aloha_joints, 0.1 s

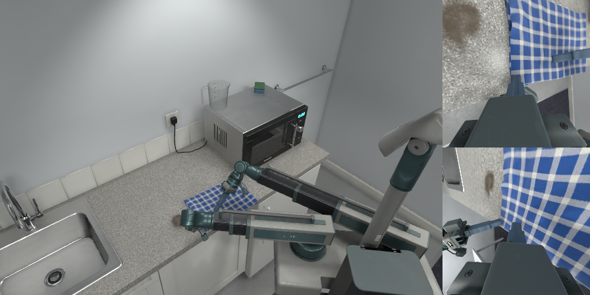R joints -63 156 157 41 -79 14, 256 576 955, -49 46 -74, 52 -53 -67, 0. L joints 91 46 47 30 -100 -44, 160 626 929, 50 -16 -85, 58 -67 47, 0. Torso joints 643. Camera -704 448 2107, 78 9 -62, 12 -99 0
[1.589, 0.046, 0.047, 0.531, -1.740, -0.763, 0.00, -1.101, 0.156, 0.157, 0.714, -1.383, 0.248, 0.00, 0.643]

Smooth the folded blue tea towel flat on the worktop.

[1.587, 0.044, 0.045, 0.530, -1.740, -0.761, 0.00, -1.101, 0.156, 0.157, 0.714, -1.383, 0.248, 0.00, 0.643]
